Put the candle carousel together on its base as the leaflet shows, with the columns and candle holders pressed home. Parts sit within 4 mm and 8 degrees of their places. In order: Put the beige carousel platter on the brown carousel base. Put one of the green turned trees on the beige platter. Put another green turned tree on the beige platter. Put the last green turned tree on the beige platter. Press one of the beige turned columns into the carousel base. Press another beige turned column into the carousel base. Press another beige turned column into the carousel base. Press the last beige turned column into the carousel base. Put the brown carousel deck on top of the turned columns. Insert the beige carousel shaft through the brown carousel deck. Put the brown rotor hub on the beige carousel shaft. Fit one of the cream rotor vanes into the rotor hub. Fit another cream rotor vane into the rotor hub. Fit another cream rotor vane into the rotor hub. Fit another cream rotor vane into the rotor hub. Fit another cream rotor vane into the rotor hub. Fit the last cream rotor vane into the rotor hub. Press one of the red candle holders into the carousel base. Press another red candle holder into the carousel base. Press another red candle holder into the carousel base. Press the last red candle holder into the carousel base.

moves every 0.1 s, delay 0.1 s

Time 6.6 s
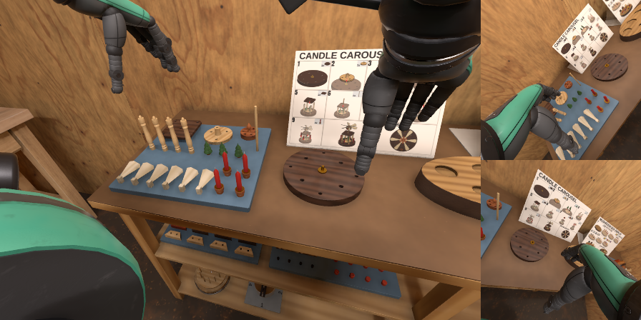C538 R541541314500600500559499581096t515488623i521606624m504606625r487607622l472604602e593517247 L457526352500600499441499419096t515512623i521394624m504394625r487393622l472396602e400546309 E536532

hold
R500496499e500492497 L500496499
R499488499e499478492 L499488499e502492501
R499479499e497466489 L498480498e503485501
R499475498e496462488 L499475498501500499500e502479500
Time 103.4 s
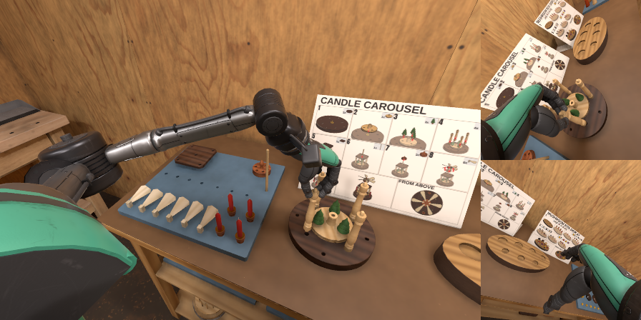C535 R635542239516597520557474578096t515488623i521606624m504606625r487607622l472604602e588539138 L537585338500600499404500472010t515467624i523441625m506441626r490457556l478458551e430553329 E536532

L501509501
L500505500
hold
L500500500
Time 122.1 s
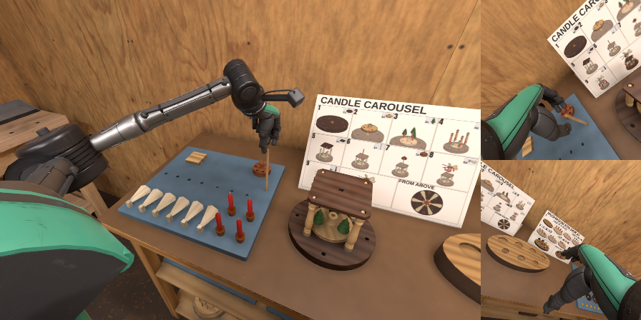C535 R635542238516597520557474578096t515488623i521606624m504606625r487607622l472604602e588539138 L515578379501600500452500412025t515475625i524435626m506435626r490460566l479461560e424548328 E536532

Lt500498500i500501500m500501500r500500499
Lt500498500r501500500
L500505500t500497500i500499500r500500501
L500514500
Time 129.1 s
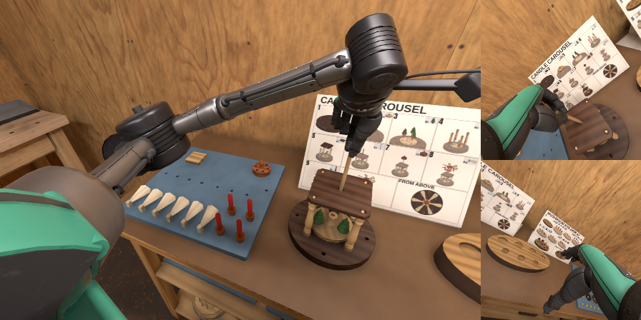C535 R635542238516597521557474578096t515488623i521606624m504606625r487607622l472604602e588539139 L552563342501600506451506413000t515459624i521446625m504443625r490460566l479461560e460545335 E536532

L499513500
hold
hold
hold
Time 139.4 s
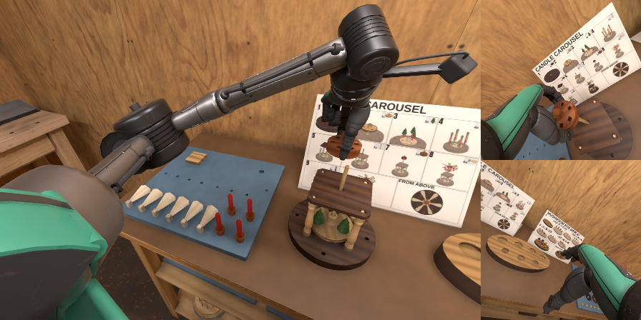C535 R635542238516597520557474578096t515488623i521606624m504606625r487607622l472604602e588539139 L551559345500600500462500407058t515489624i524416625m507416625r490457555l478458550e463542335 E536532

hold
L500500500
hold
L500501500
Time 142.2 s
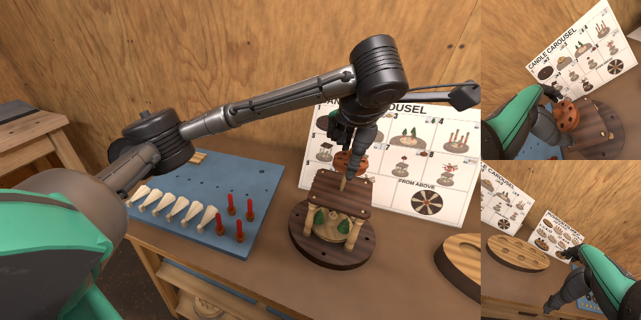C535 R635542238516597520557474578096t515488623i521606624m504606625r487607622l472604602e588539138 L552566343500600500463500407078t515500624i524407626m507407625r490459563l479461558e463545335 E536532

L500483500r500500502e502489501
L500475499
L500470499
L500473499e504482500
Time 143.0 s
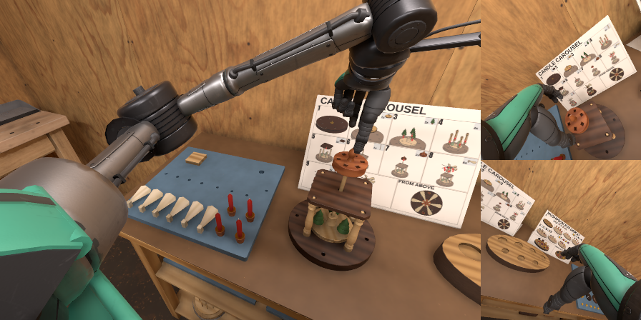C535 R635542239516597520557474578096t515488623i521606624m504606625r487607622l472604602e588539139 L552551343500600500463500407078t515500624i524407626m507407625r490459566l479461560e465535335 E536532

hold
hold
Lt500501500i499498500m499506499
Lt500505500i496494500m498526491
Lt500509499i493490499m498541473
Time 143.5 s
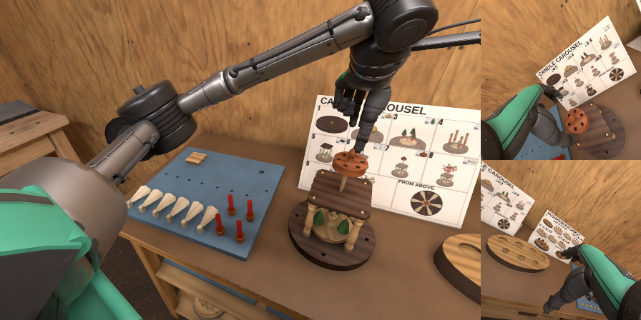C535 R635542239516597520557474578096t515488623i521606624m504606625r487607622l472604602e588539138 L553551343500600500463500407077t515501624i523404626m506415624r490459566l479461560e465535335 E536532

Lt500510499i493490498m500541460
Lt500508499i495494498m503525460
hold
Lm500502489
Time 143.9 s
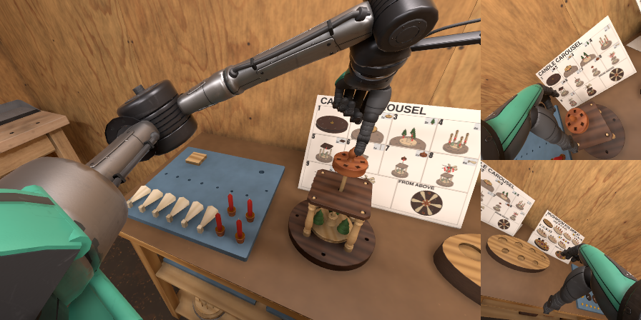C535 R635542239516597520557474578096t515488623i521606624m504606625r487607622l472604602e588539138 L553551343500600500463500407072t515512623i516394624m506456578r490459566l479461560e465535335 E536532

Lm500500496
hold
Lt500497501i500502501
L493500501500501500500t500489502i500513502
L484499501500504500500t500484502i500518502
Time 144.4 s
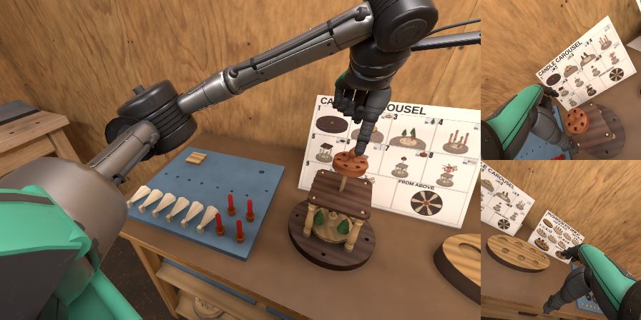C535 R635542239516597520557474578096t515488623i521606624m504606625r487607622l472604602e588539138 L552551343500600500462500407070t515511623i515395624m506456575r490459566l479461560e464535335 E536532

L472503502500508500500
L459509503500512500500t500491500i500510500
L450516504500516499500t500492499i500511500
L444522504500521499500t500491499i500511500
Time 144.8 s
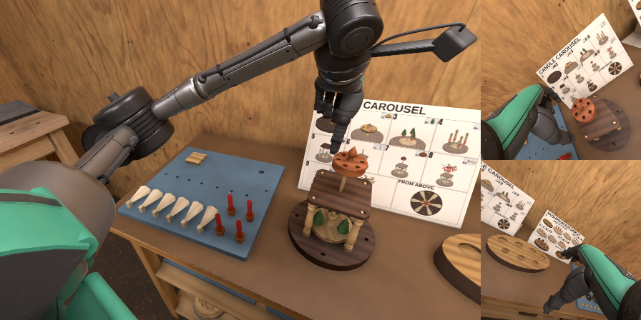C535 R635542239515597521557474578096t515488623i521606624m504606625r487607622l472604602e588539138 L538553344500600501450501414045t515495625i516414626m506456575r490459566l479461560e443539335 E536532

L442527504499525500500t500490500i500511500
L443529504499528500500t500489500i500512500
L445531503499530500500t500490500i500512500
L445533503498532500500t500491500i500506500
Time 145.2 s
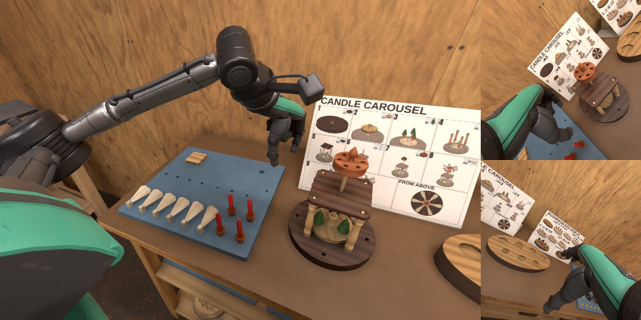C535 R635542239515597521557474578096t515488623i521606624m504606625r487607622l472604602e588539138 L514565345501600500421501439026t515483625i516428626m506456574r490459566l479461560e408539319 E536532

L446534504498532499500t500490500i500505500
L447534506498531499500t500499500i500505499e469479461
L447535506498531499500t501494498i501511497m500500498r500500499l500500498e482489473
L448537506498530499500t500497500i499500500m499500500r500501500l500501500
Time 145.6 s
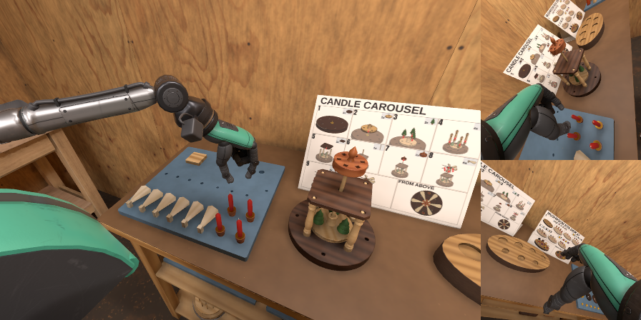C535 R635542239515597521557474578096t515488623i521606624m504606625r487607622l472604602e588539139 L490580346501600497402500482014t515475625i516436625m506456574r490459566l479461560e393529301 E536532

L449539505498528500500t500495499i500502499m500500499l501500500
L449540504498527500500t500491498i500505498m500500498r499500498l500500499
L454539504498523500500t500501500i500498500m500500501r500500501l500500501
L460537503499518501500t499501501i499495502m500500501r500500501l500500501
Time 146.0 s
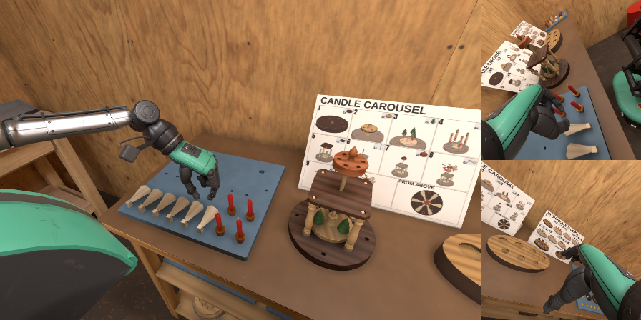C535 R635542239516597521557474578096t515488623i521606624m504606625r487607622l472604602e588539138 L468597348501600494403502522004t516468623i516442623m506456572r490460564l479461559e392529299 E536532

L471532502499513501500i499493502
L482525501499509501500t500501501
L491516501500505501500
L497506501
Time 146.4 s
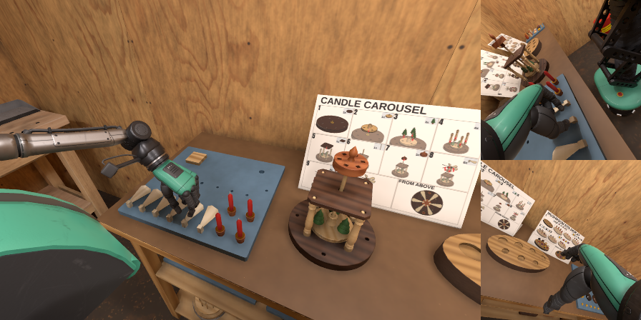C535 R635542239516597520557474578096t515488623i521606624m504606625r487607622l472604602e588539138 L457610349499600493408502539010t515471624i515436625m506456574r490460566l479461560e393531301 E536532

hold
hold
L500506499500500499500
L499511499
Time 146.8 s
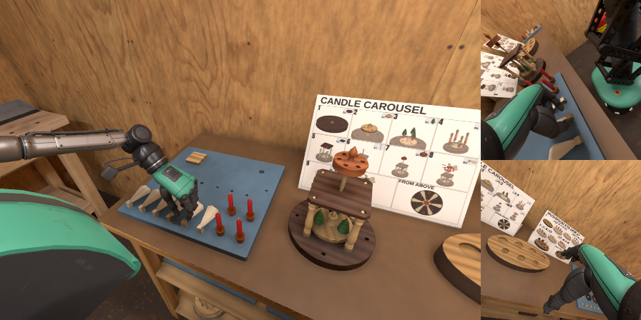C535 R635542239516597520557474578096t515488623i521606624m504606625r487607622l472604602e588539139 L457611349499600494408502540010t515471625i515436625m506456574r490460566l479461560e393531302 E536532

L499512499500499499500
L500509500
hold
hold
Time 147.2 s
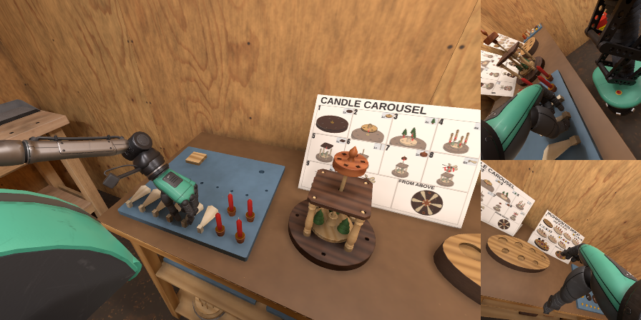C535 R635542239516597520557474578096t515488623i521606624m504606625r487607622l472604602e588539138 L457615349500600493408503539010t515471625i515436625m506456574r490460566l479461560e394532303 E536532

hold
L500501500t500494500i500504500
hold
L500501500t500494500i500504500
Lt500496500i501505500
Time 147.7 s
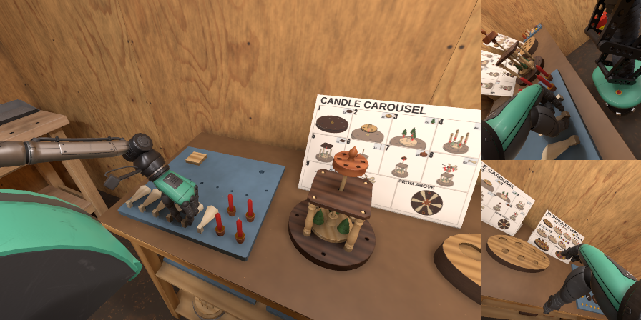C535 R635542239516597520557474578096t515488623i521606624m504606625r487607622l472604602e588539138 L457616349500600493408503539004t515466625i515439625m506456574r490460566l479461560e394532303 E536532

Lt500497499i500502499l500500499
Lt500492498i501507498m500500498r500500498l500500498
Lt501487496i502511496m500500497r500500497l501500497
L500499500t501487495i502512496
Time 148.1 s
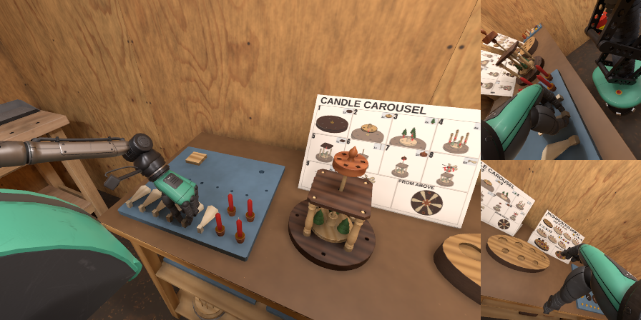C535 R635542239516597520557474578096t515488623i521606624m504606625r487607622l472604602e588539138 L457616349500600493408503539001t515464624i516441625m506456573r490460565l479461559e394532303 E536532

Lt501487496i502513496m500500497r500500497l501499497
Lm500500497r500500497
Lm500500497l500500498
Lm500500497r500500497l500500498
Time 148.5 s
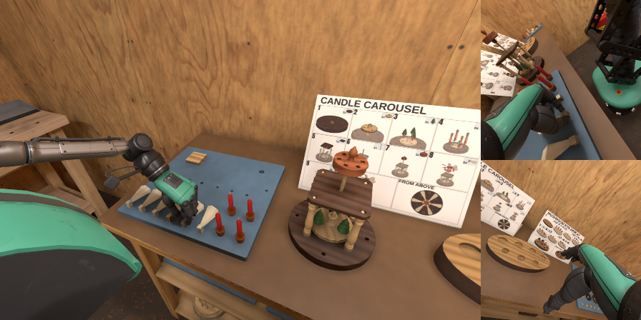C535 R635542239516597520557474578096t515488623i521606624m504606625r487607622l472604602e588539138 L457616349500600493408503539000t515463624i516442625m506456570r491460561l479460555e394532303 E536532

L500498500
L500491500t502488496i502511496m500500497r500500497l500499498
L501481500500501500500t502489496i502510496m500500497r500499498l500499498
L507468500500502500500m500500497
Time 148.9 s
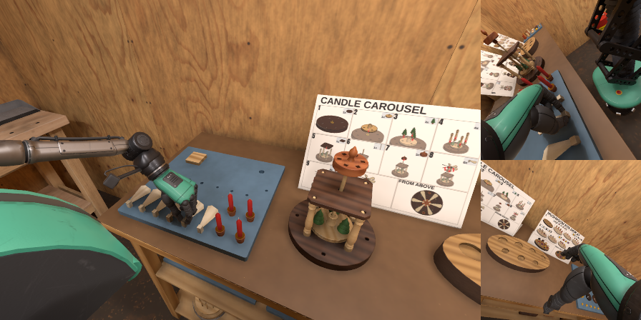C535 R635542239516597520557474578096t515488623i521606624m504606625r487607622l472604602e588539138 L457613349500600494408503539000t515464624i516442625m506456567r491460559l479460553e393531301 E536532

L515459501501502500500t501489496m500500497r499499499l500499498
L528456502501503501500t501488496i501512496m500499498r499499499
L538456504500505501500t501487496
L546458504500506500500i502512496r500499499
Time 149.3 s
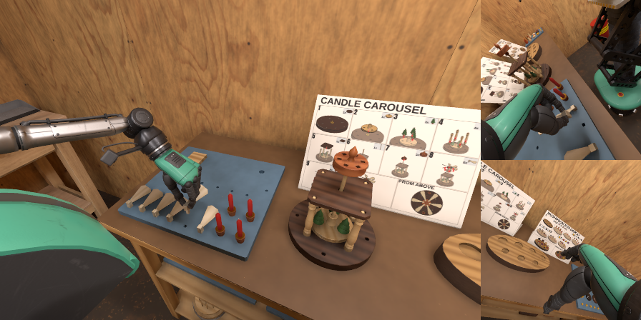C535 R635542239516597520557474578096t515488623i521606624m504606625r487607622l472604602e588539139 L466595349500600495410502543000t515463624i516441625m507455563r490459557l478459551e395532304 E536532

L549462504500506500500r500499499
L552465504501506500500
L553467504501507500500
L554470503501507500500e542511534
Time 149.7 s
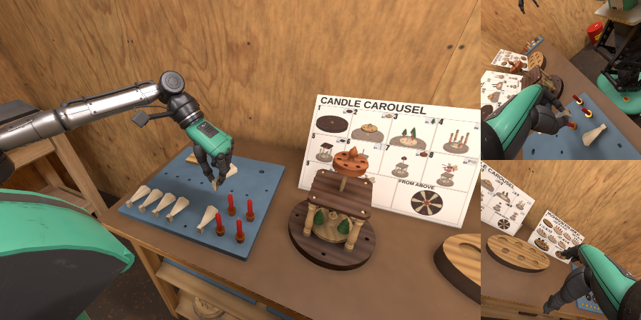C535 R635542239516597520557474578096t515488623i521606624m504606625r487607622l472604602e588539138 L487579351499600496414501552000t515463624i516441625m507455563r490458556l478459551e408539318 E536532

L556472502501507499500e547505532
L557473502501507499500
L557475501501507500500
L558476500501507500500
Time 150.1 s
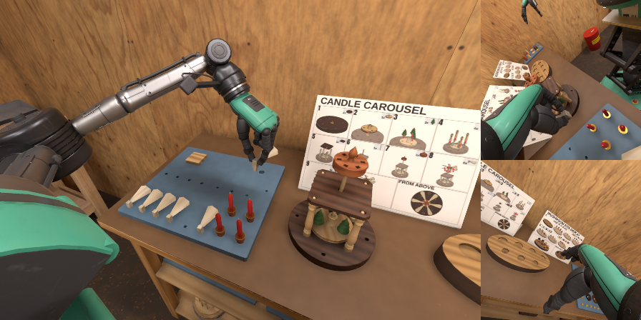C535 R635542239516597520557474578096t515488623i521606624m504606625r487607622l472604602e588539138 L512567353499600497421501561000t515463624i516441625m507455563r490458556l478459551e430541331 E536532

L558478499501507499500
L559480497501506499500e559487509
L558482495502505500500
L554487493502504500500
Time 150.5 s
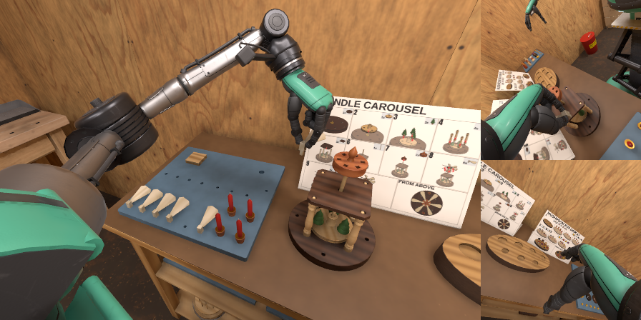C535 R635542239516597520557474578096t515488623i521606624m504606625r487607622l472604602e588539138 L537558352498600498427500568000t515463624i516441625m507455563r490458556l478459551e457536336 E536532

L547492491501504499500
L534497489
L522501490501501499500
L510502495
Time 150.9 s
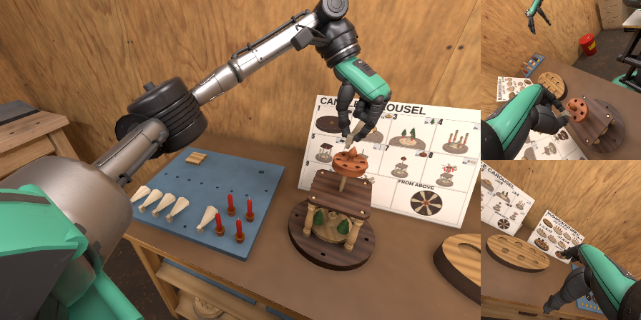C535 R635542239515597520557474578096t515488623i521606624m504606625r487607622l472604602e588539138 L555555348498600499430499572000t515463624i516441625m507455563r490458556l478459551e472533334 E536532

hold
hold
hold
L500504500500498500500t503488496r500499499
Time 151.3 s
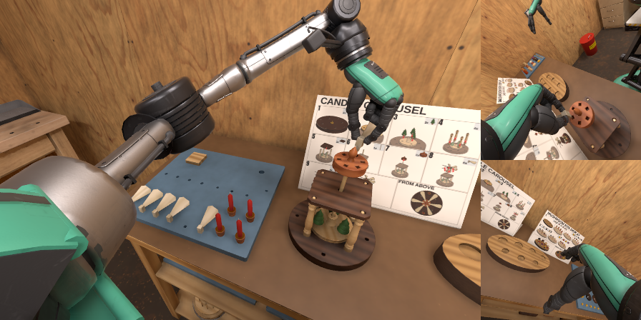C535 R635542239516597520557474578096t515488623i521606624m504606625r487607622l472604602e588539138 L557555347499600500430499572000t515463624i516441625m507455563r490458556l478459551e473533334 E536532

L499508499500497500500
L499510500
L499509501500499499500
L500510501
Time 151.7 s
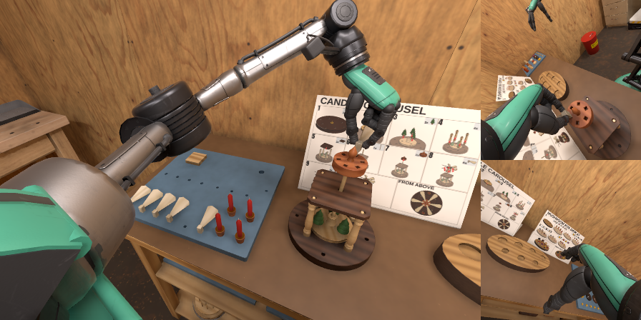C535 R635542239516597520557474578096t515488623i521606624m504606625r487607622l472604602e588539138 L557558347499600500428499570000t516463624i516441625m507455563r490457556l478459551e471536334 E536532

L500509500
L500505500
hold
hold
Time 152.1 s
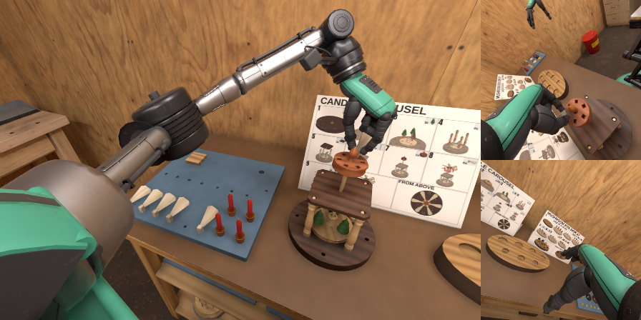C535 R635542239516597520557474578096t515488623i521606624m504606625r487607622l472604602e588539138 L557561347499600500428500570000t516463624i516441625m507455563r490457556l478459551e470537334 E536532

Lt501491497i501510497
Lt500497499i500503499
Lt500501500i500499500
Lt500501500i500499500
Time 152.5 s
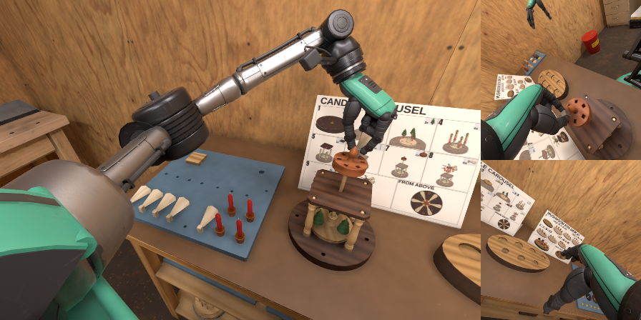C535 R635542239516597520557474578096t515488623i521606624m504606625r487607622l472604602e588539138 L557561347499600500428500570001t516464624i516440625m507455563r490457556l478459551e470537334 E536532

Lt500502500i500498500
Lt501502500i500498500
Lt501503500i500497500
Lt500504500i500498500m500500502r500501501l500501501
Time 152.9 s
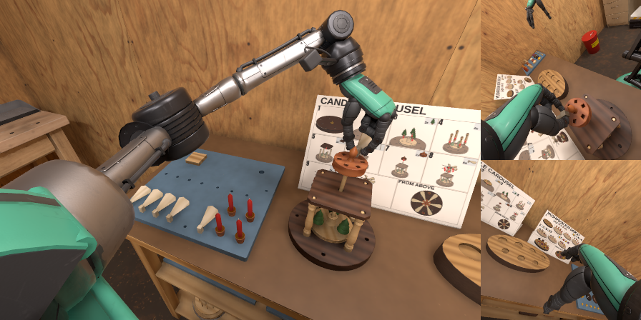C535 R635542239516597520557474578096t515488623i521606624m504606625r487607622l472604602e588539138 L557561347499600500428500570005t516467624i516438625m507455563r490457556l478459551e470537334 E536532

Lm500499504r500501502l501503503
Lt499502500i499500500m500501505r500501505l500502505
Lm500502507r500501504
L500498500m500502506r500501507l500500503
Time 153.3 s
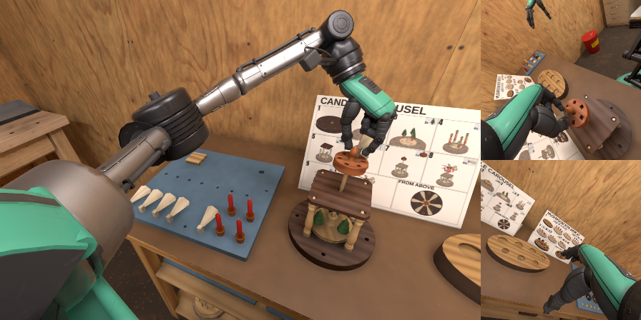C535 R635542239516597520557474578096t515488623i521606624m504606625r487607622l472604602e588539138 L557561347499600500428500570008t516470624i515437625m507456568r490459560l478461555e470537334 E536532

L500497500l500499503
L500495499m500500502r500501505l500499503e501494501
L500493499m500500502r500500502l501500502
L498487500500499500500
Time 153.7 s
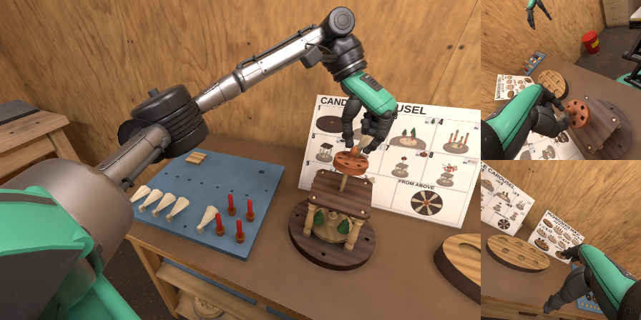C535 R635542239515597520557474578096t515488623i521606624m504606625r487607622l472604602e588539138 L557559347499600500428500570008t516470624i515437625m507457573r490460566l478460558e470535334 E536532

L495482500l501500501
L486481501500499500500l500500501
L475485502500498500500
L460495503499497500500
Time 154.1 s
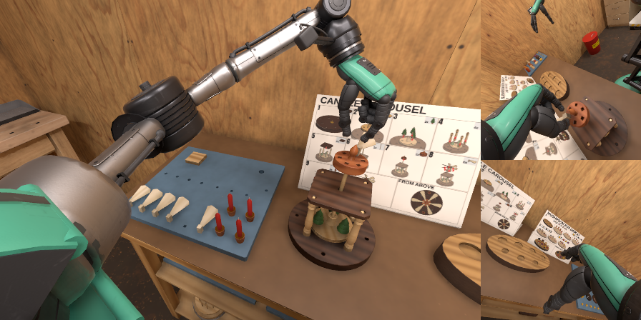C535 R635542239515597521557474578096t515488623i521606624m504606625r487607622l472604602e588539139 L551552347499600500427500568008t516470624i515437625m507457574r490460566l479461559e465533335 E536532

L449505503499497501500e450508503
L443513504499496501500e443510499
L442519504499495501500e442511494
L442523503499495500500e441511488
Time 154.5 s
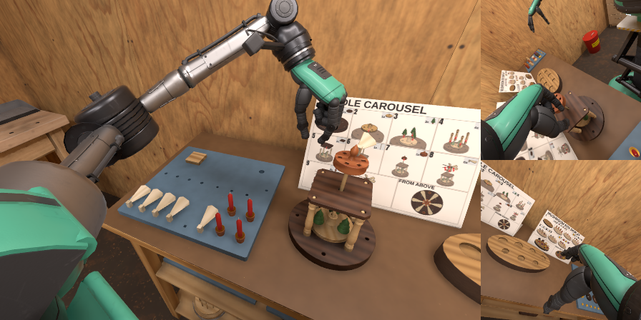C535 R635542238515597520557474578096t515488623i521606624m504606625r487607622l472604602e588539138 L528557349499600499423500563008t516470624i515437625m507457574r490460566l479461559e442538334 E536532

L443526503498495500500e443508483
L443528503498495501500
L444529504499494501500
L445529504499494501500
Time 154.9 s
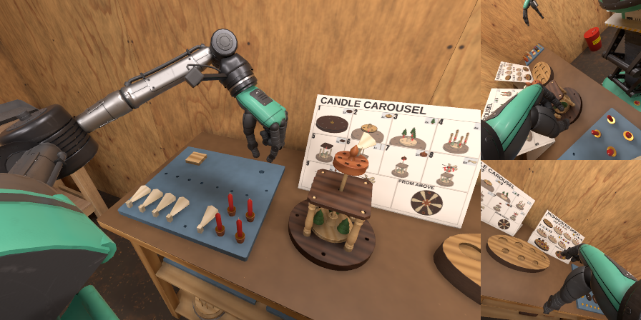C535 R635542239515597520557474578096t515488623i521606624m504606625r487607622l472604602e588539138 L503569350499600497418501557008t516470624i515437625m507457574r490460566l479461559e417540325 E536532

L446530503498494501500
L447531503498494501500
L447532503499494500500
L448533503499495500500
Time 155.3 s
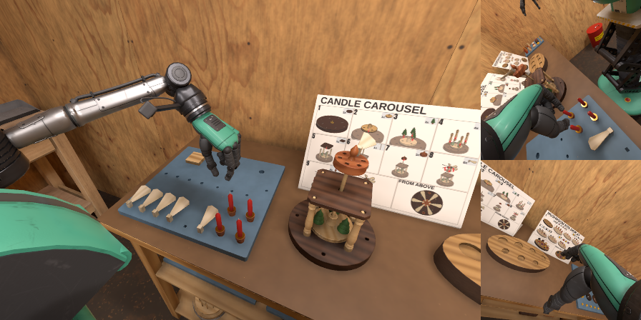C535 R635542239515597521557474578096t515488623i521606624m504606625r487607622l472604602e588539138 L480583351499600495413502549008t516470624i515437625m507457574r490460566l479461559e400536311 E536532

L448533503499495500500
L449535504499495501500
L451536503499496501500
L456534503499497500500
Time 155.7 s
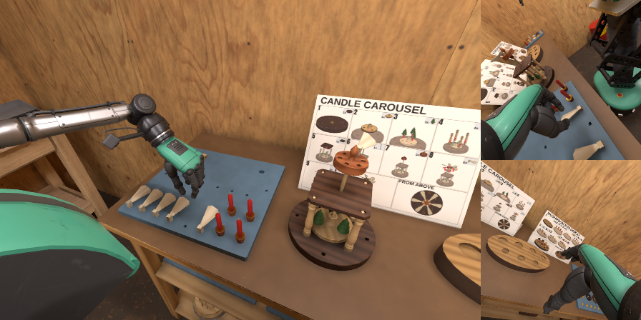C535 R635542239515597521557474578096t515488623i521606624m504606625r487607622l472604602e588539138 L457598353499600493409502542008t516470624i515437625m507457574r490460566l479461559e394530302 E536532

L463531502500497500500e495500492
L475525502
L485518501500499501500
L493510500
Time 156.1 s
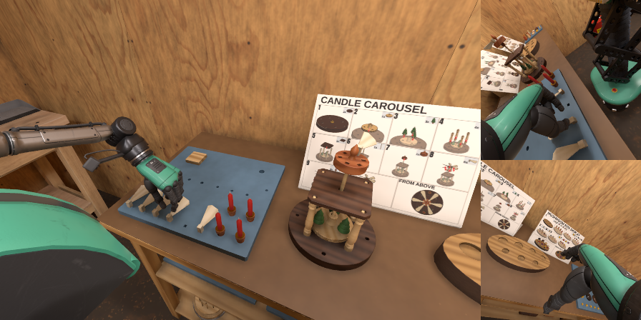C535 R635542238516597520557474578096t515488623i521606624m504606625r487607622l472604602e588539138 L445609353499600493408502539008t516470624i515437625m507457574r490460566l479461559e392530300 E536532

hold
L500500500
hold
L501501500t499502500i500498500
L501506501500500499500
L501512502500501498500
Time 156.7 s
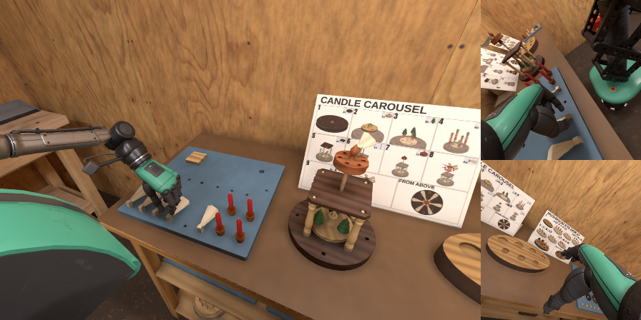C535 R635542238516597520557474578096t515488623i521606624m504606625r487607622l472604602e588539139 L445610353499600493408502539009t515470624i515436625m507457574r490460566l479461559e393531301 E536532

L500512501
L500510500
L500505500
hold
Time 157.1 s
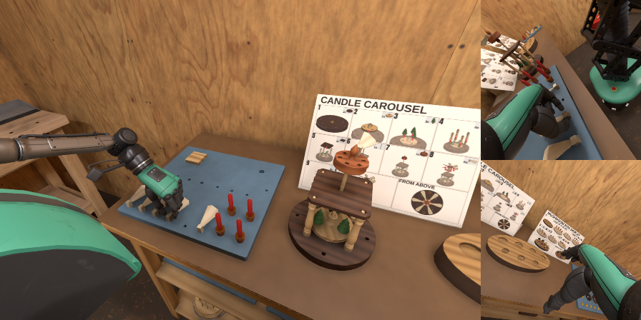C535 R635542238516597520557474578096t515488623i521606624m504606625r487607622l472604602e588539138 L445615354501600493408503540011t515472624i515435625m507457574r490460566l479461559e394532302 E536532

hold
L500500500501500500500t500494500i500505500
hold
Li500505500
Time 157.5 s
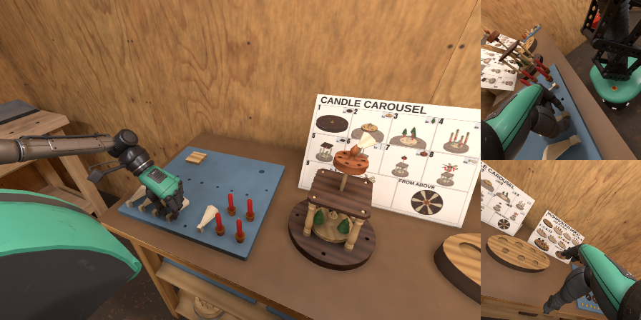C535 R635542238516597520557474578096t515488623i521606624m504606625r487607622l472604602e588539138 L445615354501600494408503540005t515468625i515438626m507457574r490460566l479461559e393532302 E536532

Lt500497500i500503500
Lt501496499i501505499
Lt501490497i502510497m500500497r500500497l500500498
Lt501486495i502514495l501500497
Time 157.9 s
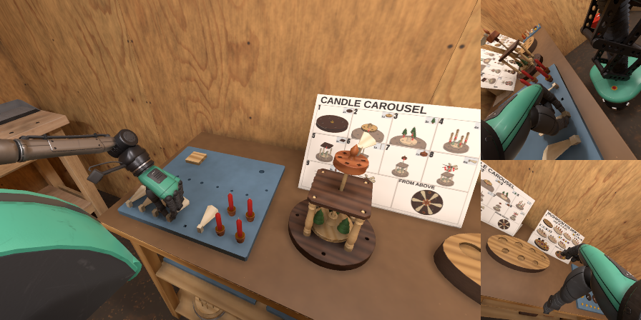C535 R635542238516597520557474578096t515488623i521606624m504606625r487607622l472604602e588539138 L445615354501600494408503540001t515465624i516441625m507457573r490460565l479461559e393532302 E536532

Lm500500497
Lm500500497r500500497l501499498
Lm500500497l500500498
Lm500500497r500500497l500500498
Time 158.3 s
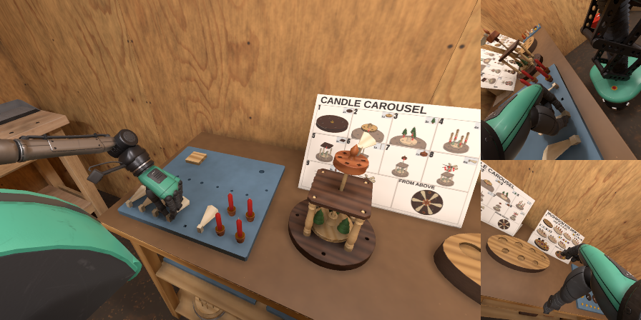C535 R635542238516597520557474578096t515488623i521606624m504606625r487607622l472604602e588539138 L445615354501600494408503540000t515464624i516442625m507456569r490460562l479460556e393532302 E536532

Lm500500497r500500497l500500498
L500498500
L500491500m500500497r500499497l500499498
L502482499500499500500
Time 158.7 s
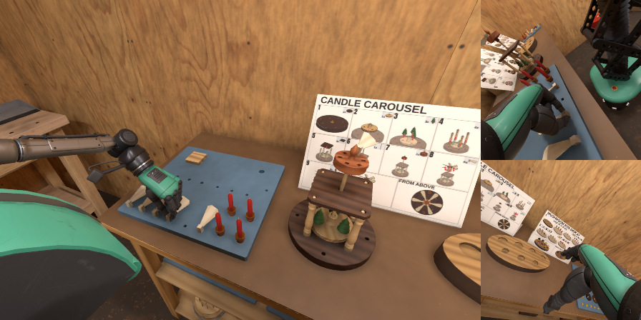C535 R635542238516597520557474578096t515488623i521606624m504606625r487607622l472604602e588539138 L445614354501600494408503540000t515464624i516442625m507456566r491460559l479460554e393531301 E536532

L510475499500498500500m500500497l500499498
L521471498500497500500m500499498r499499499
L534467498501495500500
L545464498501493500500
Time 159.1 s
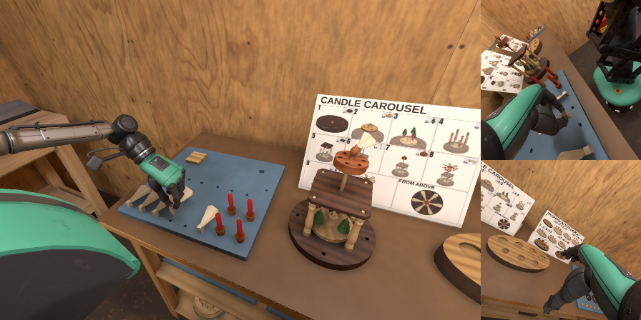C535 R635542238516597520557474578096t515488623i521606624m504606625r487607622l472604602e588539139 L454602353501600495406503535000t515464624i516442625m507456563r490458557l478459552e392529300 E536532

L550464498501491500500m500499499r500499499l500499499
L553465497501489500500
L554465497501488500500
L555466497502488500500
